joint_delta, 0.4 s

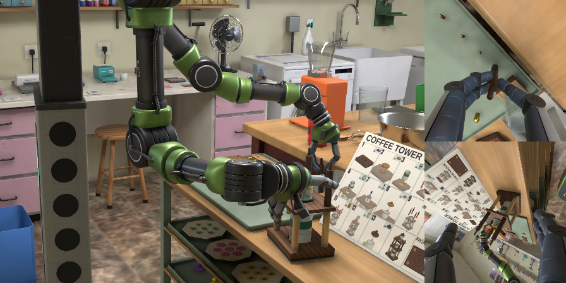R joints 71 -6 104 82 -88 133, 379 -442 226, 57 54 -62, -81 22 -55, 126, tips 0 -75 146, 12 74 147, -12 74 147. L joints -6 35 48 27 -52 135, 713 112 103, -1 0 -100, 76 -65 0, 6, tips 0 10 145, 12 -12 146, -12 -14 147. Torso joints 710. Base. Camera -198 -1606 725, 28 92 -27, 96 -29 2

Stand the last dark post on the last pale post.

L499474603479429537494t500481490i500515494m500518492
